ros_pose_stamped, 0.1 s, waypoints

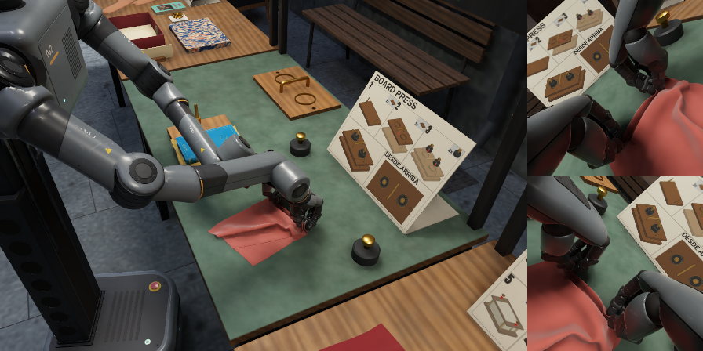R 666 -133 23, -12 -11 -99, 70 69 -16, 0, tips 16 44 121, 24 56 124, 6 56 124, -13 51 121. L 610 -32 15, 2 1 -100, -98 -18 -2, 0, tips 17 -45 120, 24 -57 124, 6 -55 123, -13 -52 121. Base. Camera 510 -953 899, 5 76 -65, 100 -8 -1
right_pose: {position: {x: 0.6661, y: -0.1330, z: 0.0233}, orientation: {x: -0.385, y: -0.919, z: 0.072, w: 0.033}}
right_gripper: {position: 0.0000}
right_thumb: {thumb_x: 0.0160, thumb_y: 0.0439, thumb_z: 0.1212}
right_index: {index_x: 0.0243, index_y: 0.0556, index_z: 0.1239}
right_middle: {middle_x: 0.0056, middle_y: 0.0564, middle_z: 0.1238}
right_ring: {ring_x: -0.0129, ring_y: 0.0509, ring_z: 0.1210}
left_pose: {position: {x: 0.6103, y: -0.0315, z: 0.0154}, orientation: {x: -0.769, y: 0.639, z: -0.006, w: 0.010}}
left_gripper: {position: 0.0000}
left_thumb: {thumb_x: 0.0169, thumb_y: -0.0449, thumb_z: 0.1205}
left_index: {index_x: 0.0244, index_y: -0.0574, index_z: 0.1240}
left_middle: {middle_x: 0.0056, middle_y: -0.0555, middle_z: 0.1233}
left_ring: {ring_x: -0.0130, ring_y: -0.0520, ring_z: 0.1213}
base: {forward: 0.0000, left: 0.0000, turn_left: 0.000}

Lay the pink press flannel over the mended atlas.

right_pose: {position: {x: 0.6657, y: -0.1335, z: 0.0251}, orientation: {x: -0.385, y: -0.919, z: 0.072, w: 0.033}}
right_thumb: {thumb_x: 0.0219, thumb_y: 0.0713, thumb_z: 0.1058}
right_index: {index_x: 0.0233, index_y: 0.0376, index_z: 0.1158}
right_middle: {middle_x: 0.0056, middle_y: 0.0481, middle_z: 0.1196}
right_ring: {ring_x: -0.0130, ring_y: 0.0508, ring_z: 0.1210}
left_pose: {position: {x: 0.6098, y: -0.0315, z: 0.0172}, orientation: {x: -0.767, y: 0.642, z: -0.002, w: 0.007}}
left_thumb: {thumb_x: 0.0209, thumb_y: -0.0696, thumb_z: 0.1066}
left_index: {index_x: 0.0234, index_y: -0.0392, index_z: 0.1159}
left_middle: {middle_x: 0.0056, middle_y: -0.0474, middle_z: 0.1193}
left_ring: {ring_x: -0.0132, ring_y: -0.0519, ring_z: 0.1213}
base: {forward: 0.0000, left: 0.0000, turn_left: -0.001}
